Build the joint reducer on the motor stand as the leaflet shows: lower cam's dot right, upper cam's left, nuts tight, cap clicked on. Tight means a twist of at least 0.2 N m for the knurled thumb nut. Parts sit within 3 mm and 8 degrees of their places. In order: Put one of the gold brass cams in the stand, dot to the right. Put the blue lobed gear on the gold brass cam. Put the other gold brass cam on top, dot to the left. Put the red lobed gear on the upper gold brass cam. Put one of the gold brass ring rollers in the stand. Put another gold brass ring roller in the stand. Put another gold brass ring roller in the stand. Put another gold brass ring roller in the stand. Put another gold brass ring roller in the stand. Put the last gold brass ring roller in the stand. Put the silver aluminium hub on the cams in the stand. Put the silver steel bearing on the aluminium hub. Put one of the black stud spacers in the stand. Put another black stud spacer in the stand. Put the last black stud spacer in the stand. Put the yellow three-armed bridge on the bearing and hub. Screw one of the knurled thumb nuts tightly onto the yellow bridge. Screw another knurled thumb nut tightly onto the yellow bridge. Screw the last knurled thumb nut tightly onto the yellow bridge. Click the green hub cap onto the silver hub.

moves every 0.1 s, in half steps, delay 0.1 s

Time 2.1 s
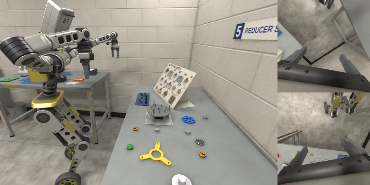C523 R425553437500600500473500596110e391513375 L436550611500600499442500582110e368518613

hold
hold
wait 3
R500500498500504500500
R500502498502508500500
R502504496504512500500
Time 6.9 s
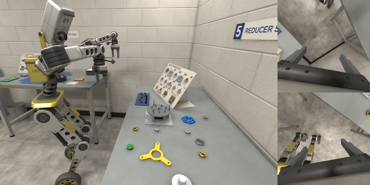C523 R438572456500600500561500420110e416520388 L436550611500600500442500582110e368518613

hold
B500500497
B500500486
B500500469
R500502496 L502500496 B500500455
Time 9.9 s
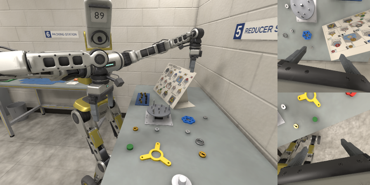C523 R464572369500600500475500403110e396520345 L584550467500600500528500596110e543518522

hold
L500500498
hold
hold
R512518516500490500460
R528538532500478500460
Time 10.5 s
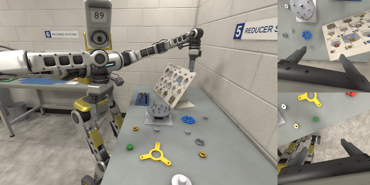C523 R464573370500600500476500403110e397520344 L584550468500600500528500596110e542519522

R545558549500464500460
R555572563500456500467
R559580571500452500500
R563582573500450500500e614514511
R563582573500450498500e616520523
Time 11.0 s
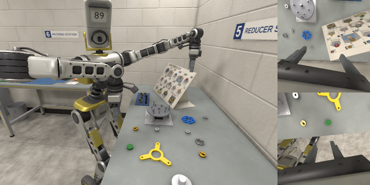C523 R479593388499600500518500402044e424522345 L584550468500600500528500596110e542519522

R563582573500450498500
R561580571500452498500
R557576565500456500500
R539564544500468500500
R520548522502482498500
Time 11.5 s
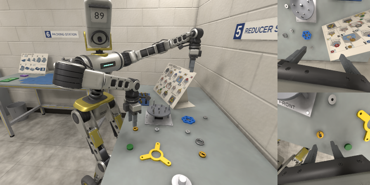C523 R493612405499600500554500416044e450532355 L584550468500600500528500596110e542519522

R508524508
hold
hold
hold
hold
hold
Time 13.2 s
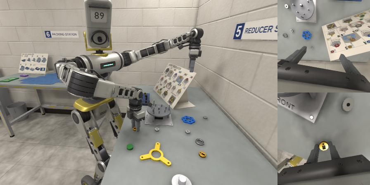C523 R495622406500600499558500419028e452538356 L584550468500600500528500596110e542519522

hold
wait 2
R504478504500508500500
R512452510500520500500e502470502
R526432522500544500500e514458514
R540424532500568500500
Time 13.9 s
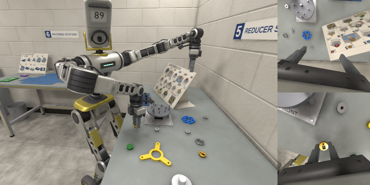C523 R497613409500600500543499410028e454532358 L584550468500600500528500596110e542518522

R548420539500580500500
R548420539500584500500
R546434539500584500500
R546452539500584500500
R548470537500584498500
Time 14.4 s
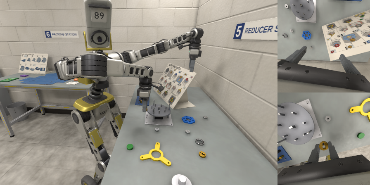C523 R512594420500600500459499409028e463523368 L584550468500600500528500596110e542519522

R548482537500584498500
R548488539500584500500e533486552
R548494539500584500500
R548498537500584498500
R546502535500584498500
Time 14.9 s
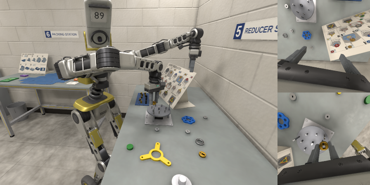C523 R525592431500600500406500465028e472521382 L584550468500600500528500596110e542519522

R542516533500576498500
R534532530500562500500
R520538518500536500500
R508534506500514498500
R500522500
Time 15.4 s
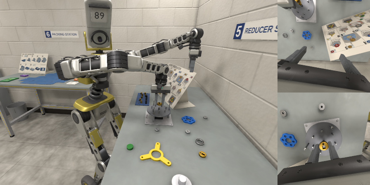C523 R531599436500600500400500503028e477526392 L584550468500600500528500596110e542519522

hold
hold
hold
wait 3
R500506500
R500514500
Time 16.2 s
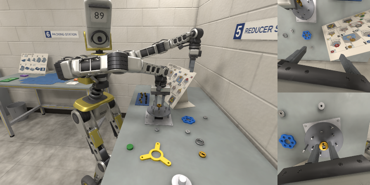C523 R531600436500600500400500503028e477526392 L584550468500600500528500596110e542519522

R500514500
R500512500
R500514500
R500518500
R500518500
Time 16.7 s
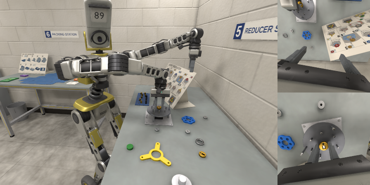C523 R531604436500600500400500503028e477529392 L584550468500600500528500596110e542519522

R500516500
R500510500
hold
hold
R500502500500500500514
R500502500500500500510
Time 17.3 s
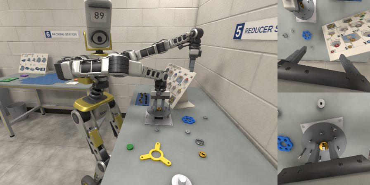C523 R531607436500600500400500503042e478530392 L584550468500600500528500596110e542519522

hold
hold
R500488500 L498510492500498500486
R500466500 L496530476500494500500
R498442494 L491554454500488500500
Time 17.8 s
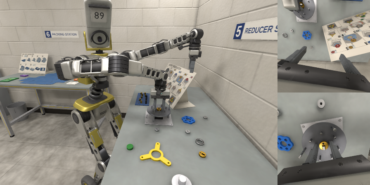C523 R531602436500600500400500503038e477528392 L583554464500600500525500597096e543520521

R492422484 L489574436500482500500
R478428460 L487590428500478500500
R459456428 L485598428500480500500
R447482409 L485602432500482500500
R443494403 L489606440500484500500
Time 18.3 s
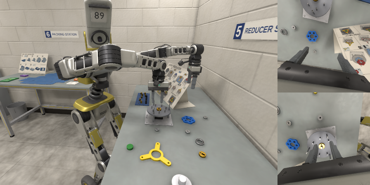C523 R523589422501600500400501503038e468518378 L580577447500600500508500600096e546528510

R445496403 L491610446498484500500
R447498407500500502500 L489612448498486498500e503540456
R455500423 L489610450500486498500
R467500446 L491604452500486500500
R482500468 L494590462498488500500
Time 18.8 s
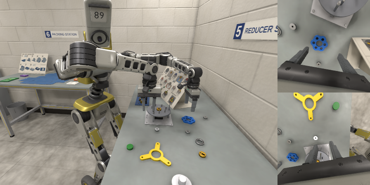C523 R510588399500600500400500503038e452516360 L577610432499600501493499600096e547540497

L498566478
L500540492
L500516498
R500500500
hold
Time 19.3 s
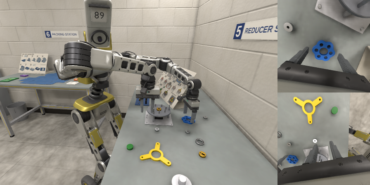C523 R509588398500600500400500503038e451516360 L577617430500600500492500600096e546545493

hold
L500500500
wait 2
L500512500500498500500
L500522502
L500524502502500500500
L500518500
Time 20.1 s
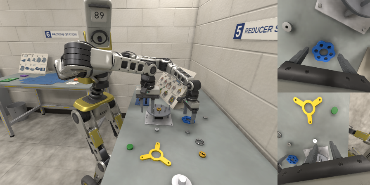C523 R509588398500600500400500503038e451516360 L577621430500600500491500600096e546547492

L498512498
hold
L500500500
L500498500500500500475
hold
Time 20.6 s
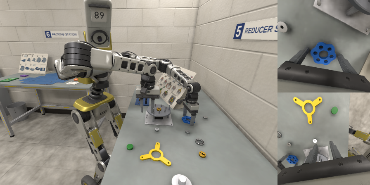C523 R509588398500600500400500503038e451516360 L577622430500600501491499600096e545548492

L500500500
hold
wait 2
R496500478 L496476500
R491500452 L488448498
R487500426 L472418492
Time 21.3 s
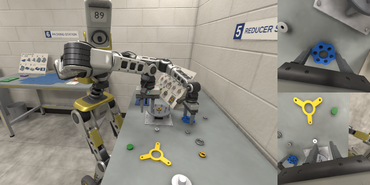C523 R509588395500600500400500503038e448517357 L576619430500600500491500600081e546545493

R483500406 L456404489
R481500394 L442400485
R481502392 L430408481
R483502394 L410434477
R485500402 L392464473e496472488
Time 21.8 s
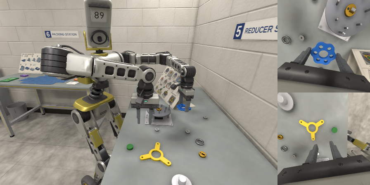C523 R504589366500600500400500503038e435520349 L558593425500600500491500600081e546533496

R487500428500500500500 L384482471e494476476
R491500454 L382490469
R496500476 L382492469
Re502492502 L382492469
L386492471
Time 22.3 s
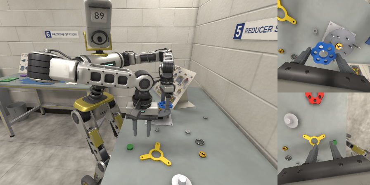C523 R502589354500600500400500503038e431521347 L529590418501600501491499600081e544529486

L394492473
L418494479
L446496487
L474498494
hold
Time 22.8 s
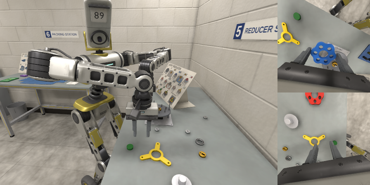C523 R502589354500600500400500503038e431521347 L507588412500600501491499600081e540527476

hold
hold
B501500504
B504500516
B508500532
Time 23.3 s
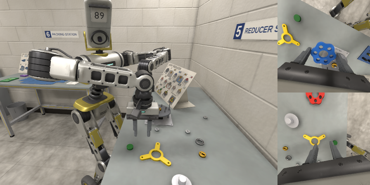C523 R504589355500600500400500501038e434521347 L508588413500600501489499599081e540527478

R504502502 B513501547
B517501558
B519501566
R502500500 L502500502 B519501569
B518501566
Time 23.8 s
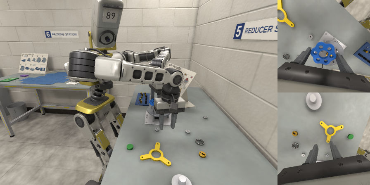C523 R539589372500600500403500476038e469521347 L529588430500600500465499594081e543527498

B516501559
R498500500 L498500498 B513501549
B510500536
B505500520
R498500496
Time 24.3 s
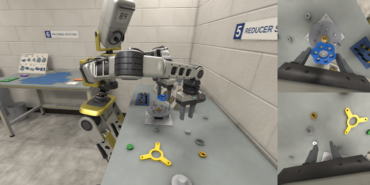C523 R556589386500600500407500463038e494521352 L538588441500600500453499588081e542528512

R496498496 L498498498
hold
hold
hold
hold
L494502494500472500500
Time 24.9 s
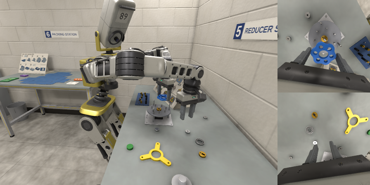C523 R555589385500600500407500463038e493521351 L537588440500600501453499588081e542527512

L486506490500442500500
L482508486500422500500
L480512484500412498500
L480524482500408498500
L480534484498414500500
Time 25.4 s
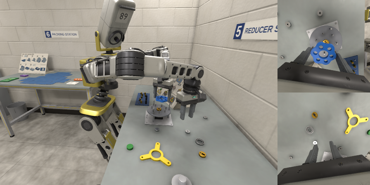C523 R555589385500600500407500463038e493521351 L533591437500600501410500543081e542527507

L486542490498444500500
L494542496500476500500
L498526498500492500500
L500508500
hold
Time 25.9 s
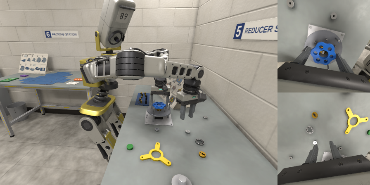C523 R555589385500600500407500463038e493521351 L531600435500600500400500509081e542531505

hold
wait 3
L500506500
L502512500
L500514500
L500512500
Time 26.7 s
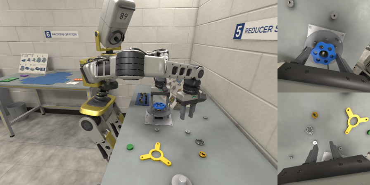C523 R555589385500600500407500463038e493521351 L531601435500600500400500509081e543532505

L500514500
L500518500
L500520500
L500518500e500502498
L500512500
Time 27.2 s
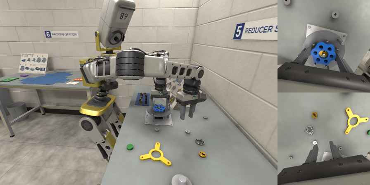C523 R555589385500600500407500463038e493521351 L531606435500600500400500509081e543534505

hold
hold
L500502500500500500514
L500502500500500500505
hold
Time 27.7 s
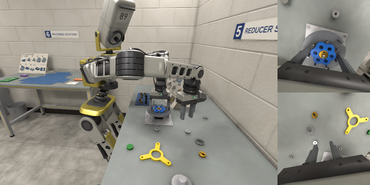C523 R555589385500600500407500463038e493521351 L530607435500600500400500509087e543534504

hold
L500496500
L500472500
L500446504500498500500
L502426524500488500500
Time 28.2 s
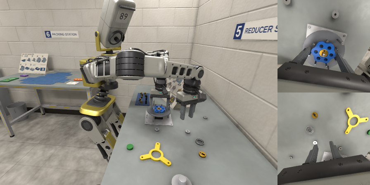C523 R555589385500600500407500463038e493521351 L531601436500600500400500509086e542531505

L507426552500478500500
L511456588500464500500
L513492616500450500500
L516514628502446500500
L514524624502448500500e470506622
